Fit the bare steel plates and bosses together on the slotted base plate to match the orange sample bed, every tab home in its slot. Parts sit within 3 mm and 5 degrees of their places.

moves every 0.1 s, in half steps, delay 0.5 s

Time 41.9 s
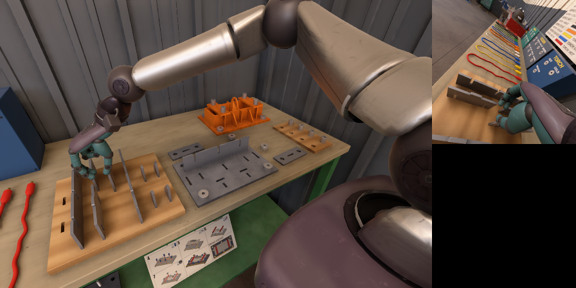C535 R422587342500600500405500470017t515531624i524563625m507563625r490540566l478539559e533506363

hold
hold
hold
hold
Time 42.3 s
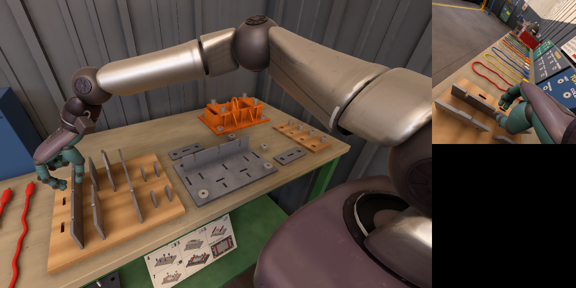C535 R410588335501600500412501452017t515531624i524563625m507563625r490540566l478539559e519517360

R503512499
R503526499
R503542499
R503550499t500503500i500497500m500497500
R503556499t501504499i500499500m500498500l501500500
R503552499t500502500i500498500m500497500e495540501
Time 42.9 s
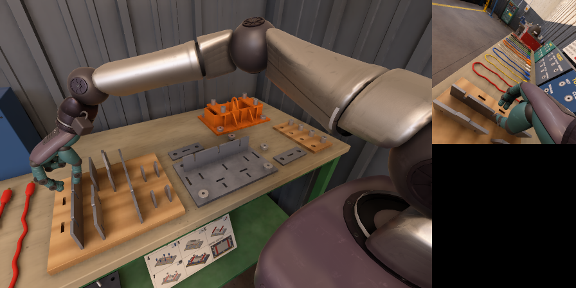C535 R409588335501600500413501451017t515531624i524563625m507563625r490540566l478539559e518518360

R503544499t501505499m500498499e493536500
R503530499t500502501i500497501m500496501
R503516499t500502501i500497501m500496501
Rt499502501i500495500m500496501
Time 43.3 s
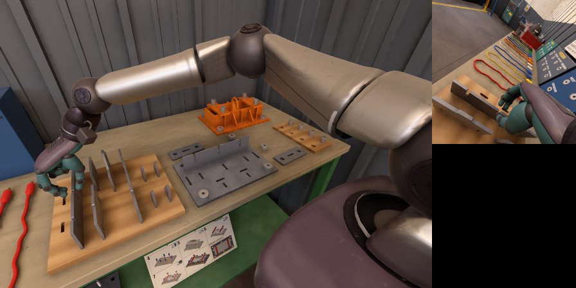C535 R409594335501600500413501451016t515531624i524562625m507563625r490540566l478539559e517521360

Rt500504500i500494500m500494500
Rt500505500i500494500m500494500
Rt500502499i500499499m500498499
Rt501510496i499496497m499495496r500501500l500500499
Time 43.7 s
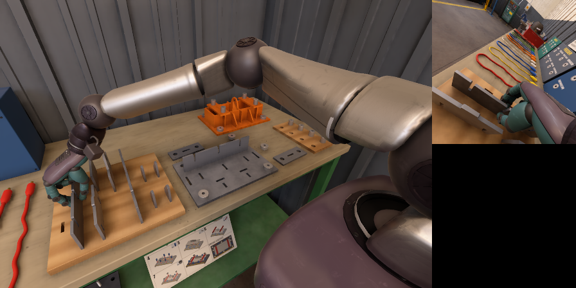C535 R409602335501600500413501451008t516536624i524560625m507559625r490540566l479539559e516526360

Rt502518493i498492496m499492495r500501498l500500497
R505500499t502522491i497490496m499490494r500500497
R504486498m499490495r500500497l501500497
R504470498r500500497
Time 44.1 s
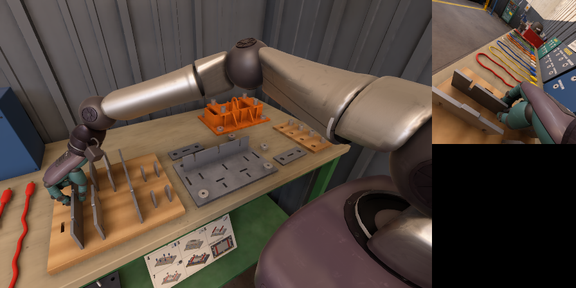C535 R409603335500600500413500451003t515537625i524555626m507555627r490540565l479539559e516526360

R505442499t503520492r500500497l501501498
R506418501499502502500l500500498
R512406503499504502500r500501497l500500498
R519400504499508502500e528446504
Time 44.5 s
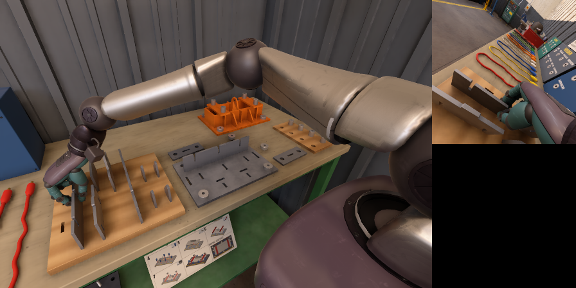C535 R409603335500600501413500451001t515538624i524554625m507554625r490541563l479539557e516527360

R528406507499512502500t502520492l500501498e538444506
R538414510499516502500
R548430514498518503500r499501499
R554442515498522503500
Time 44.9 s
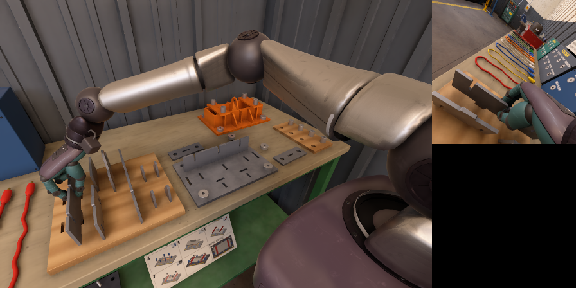C535 R410596335500600500413500451001t515539624i523555625m506555626r490541559l479540554e517522360

R562456517498526503500l500501499
R567464520500528504500
R577474523500532504500
R589484526499538506500e584422479
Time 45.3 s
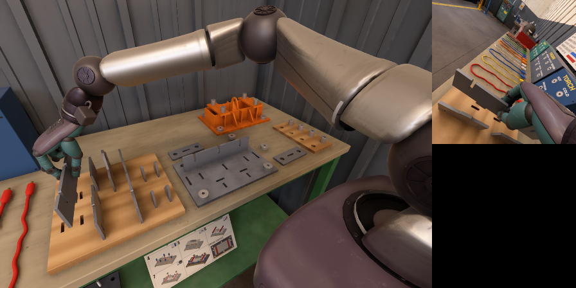C535 R414581336499600500410499457001t515539624i523555625m506555626r490541557l479540552e524511361

R606498529499544506500
R615506532499548506500
R608508530500544507500e547386423
R592508525500538504500e512390408
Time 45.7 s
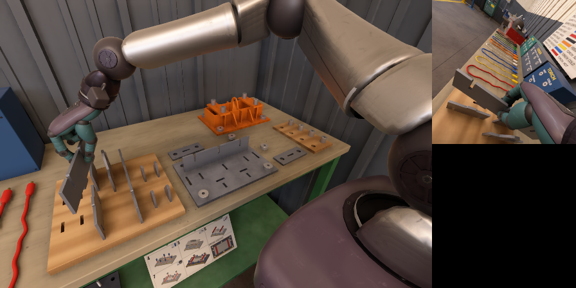C535 R424573339497600499404497471001t515539624i523555625m506555626r490542556l478541551e536500361

R580510518500534504500e469388385
R577510519500532504500e437392364
R587506521501536505500e432412361
R600504528502542508500e445438383
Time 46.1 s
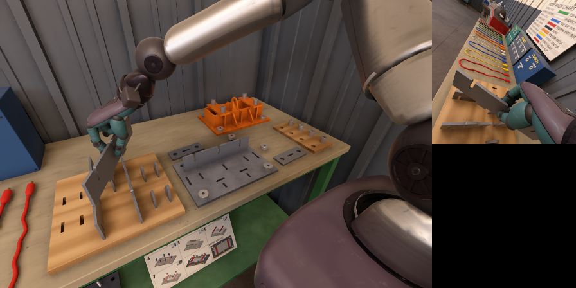C535 R440572345493600500400493496001t515539624i523555625m506555626r490542556l478542551e551483354

R613508536505550507500e464460410
R630512543507558508500
R643516544508562507500
R643520541508560507500
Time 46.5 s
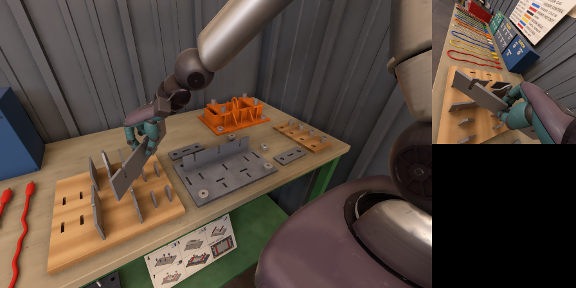C535 R456575349490599502402490518001t515539624i523555625m506554626r490542556l478542551e548462335

R631524537506556506500
R614532531507548504500
R596538526505542503500
R579544520504534500500
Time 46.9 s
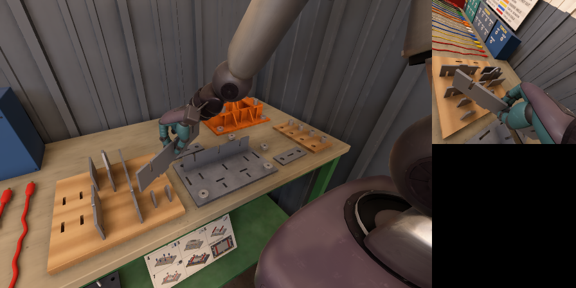C535 R474577355486599507412485545001t515539624i523555625m506554626r490542556l478542551e540453317

R564548516503528502500
R549554512502520501500
R537558508502516501500t501519492r500501499
R523552504
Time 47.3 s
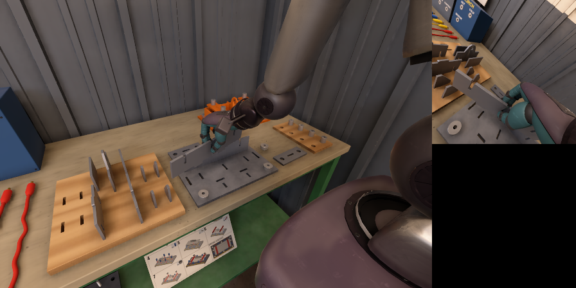C535 R497582362485598516434478572001t515539624i523555625m506554626r490542556l478542551e538453317

R513542501
R505522499502502501500
R504508498
hold
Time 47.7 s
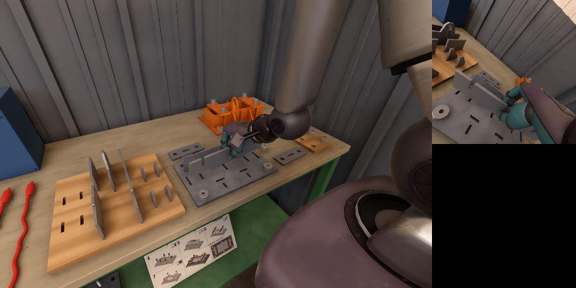C535 R510591366488597521448476582001t515539624i523555625m506554626r490542556l478542551e533460328

hold
hold
hold
R503498499497498505500
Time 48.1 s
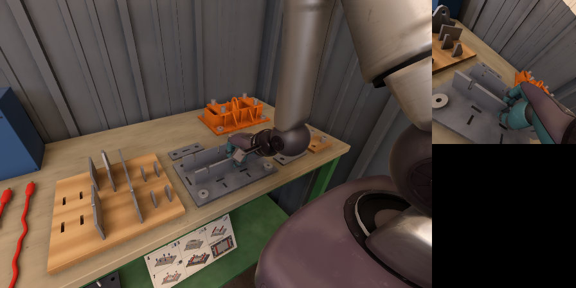C535 R513600367488597522452475584001t515538624i523554625m506554625r490543556l478542551e529469338

R505502499495496509500
hold
R505502499
R502504497
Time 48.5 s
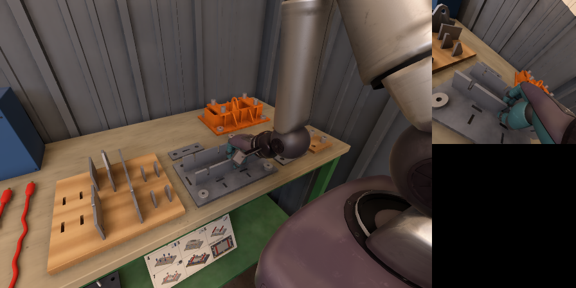C535 R513600367488597522452475584001t515538624i523554625m506554625r490543556l478542551e529470338

R503506495
R503504495
R506502494
R507498492
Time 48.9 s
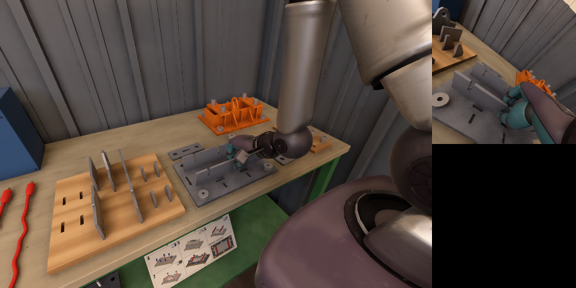C535 R513601367485597520452475584001t515538624i523554625m506554625r490543556l478542551e531471341

R507498492
R507498492498500499500
R506498494496500500500
R506498494492500498500
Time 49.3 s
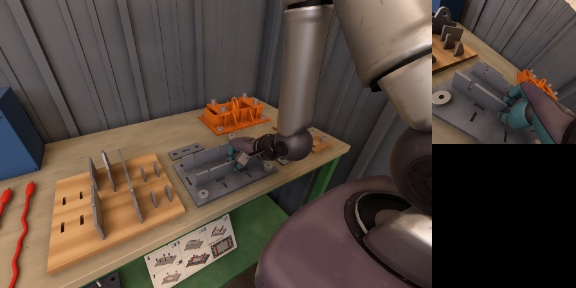C535 R513602366484597520451475584001t515538624i523554625m506554625r490543556l478542551e531473342

R504498498490500494500t501520492i499492497
R501498503484500491500
R499498506481500489500
R496500511479500488500
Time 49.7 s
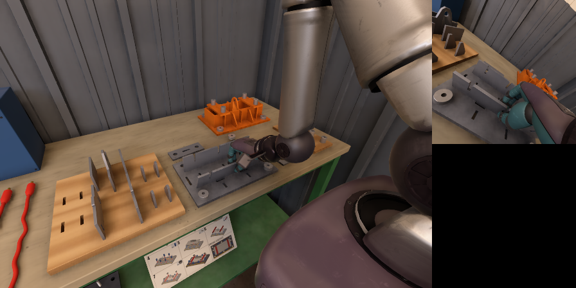C535 R514603365484597520451475584001t515538624i523554625m506554625r490543556l478542551e531473343

R495500513481500489500
R496500511484500491500
R498500508
R499502506
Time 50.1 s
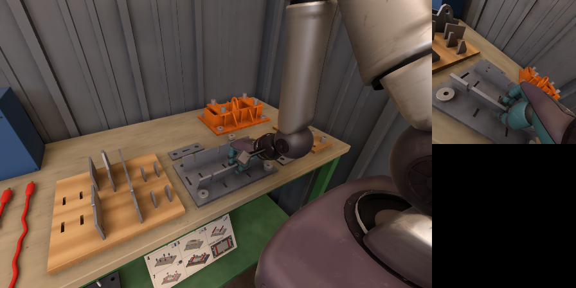C535 R514603365487598514451482585001t515538624i523554625m506554625r490543556l478542551e532470340

R500502504502500501500
hold
hold
hold
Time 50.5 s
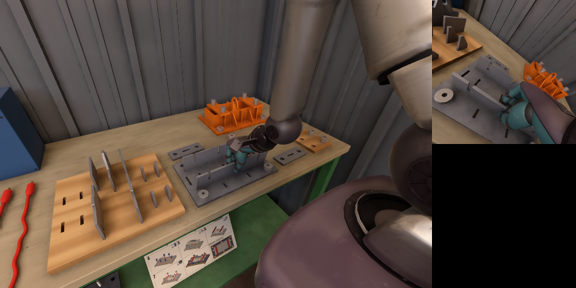C535 R513604366494600502450495586001t515538624i524554625m506554625r490543556l478542551e533466336

R503494499
hold
hold
hold
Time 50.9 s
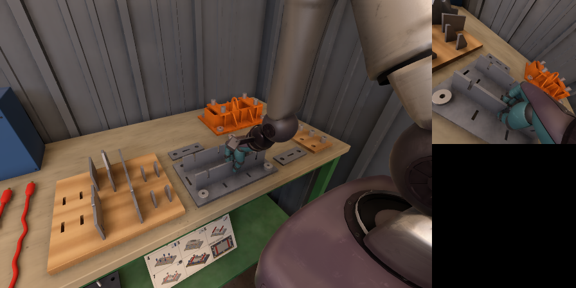C535 R512605367494600501450496586001t515538624i524554625m506554625r490543556l478542551e533467337

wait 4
R503498499t500518493i498492497m499491495
R503504499t500508497i499497499m500496498
Rt500499500i500501500m500501500
R503498499t500497500i500503500m500503500
R503482499t500496500i500505500m500505500
R503462499t500494500i500506500m500507500r500499502l500499501
R501440498r500498506l501498505
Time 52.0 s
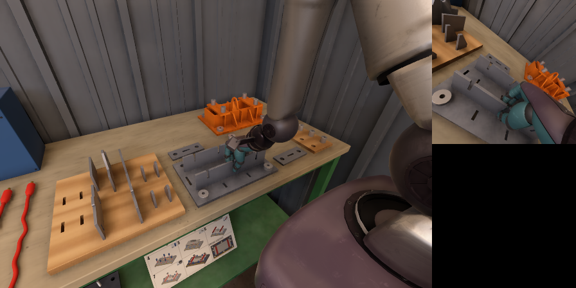C535 R512604367494600502450496586001t515538624i523554625m506554625r490543556l478542551e533467337

R503430499500498500500t500495500i500505500m500505500r500499504l500499504
R509434508500490500500t500488500i500512500m500512500r500497504l501498504
R518446517498482499500r500498504l501499504
R530462531498470499500i500508500l501500504
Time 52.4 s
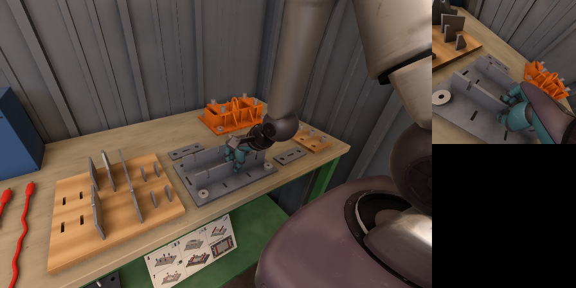C535 R512603368494600502450496586009t515535624i523559625m506558625r490543556l478542551e533466336

R537474540499464497500
R542486543501460498500r500501502
R541492545501460498500l500500501e599520525
R543496546501460498500e564520525
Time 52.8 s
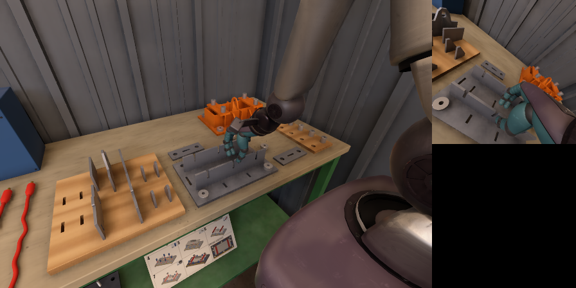C535 R513592368494600502447496585029t515524624i523569625m506569626r490540562l478539556e540457326

R545502547501458498500e528520528
R546506545499454497500
R546510545499452497500
R546510545499452497500
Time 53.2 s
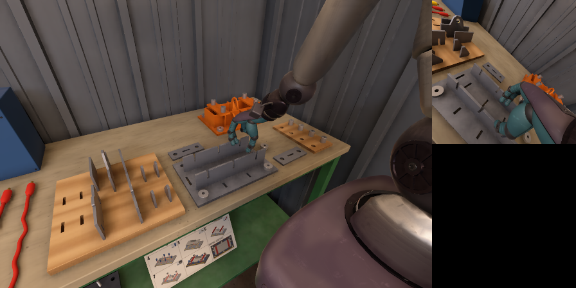C535 R519588375495600500430497571039t515520624i523574625m506574626r490540565l479539559e557456326

R547510546499454497500
R547512546501454498500
R546514548501454498500
R546520548501454498500
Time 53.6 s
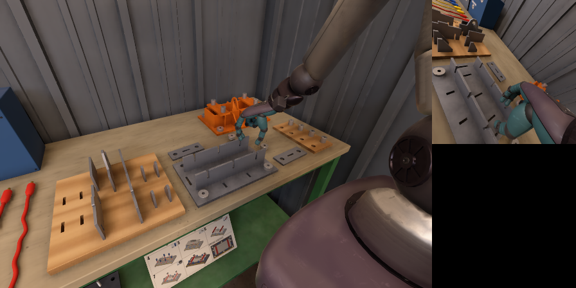C535 R527588384496600500414497551039t515519624i523574625m506574626r490540566l479539560e565460331

R546524548502454497500
R543530546502456497500e514560552
R540536542501460498500
R532540532501468498500
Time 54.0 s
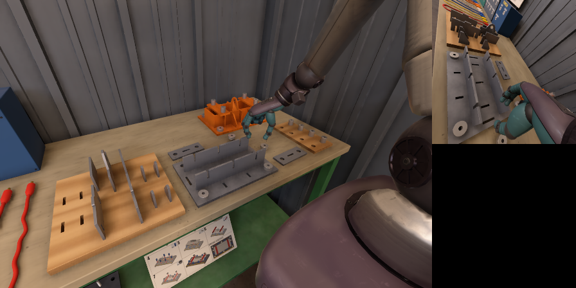C535 R535590393498600499403498524039t515519624i523574625m506574626r490540566l479539560e565466339

R522542522501478498500
R510532510
R503518502502496501500
hold
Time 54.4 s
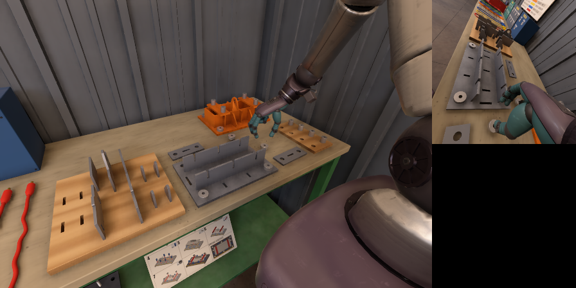C535 R543595401500600499400500496039t515519624i523574625m506574626r490540566l479539560e566475348

hold
R501498498500500500500
hold
hold
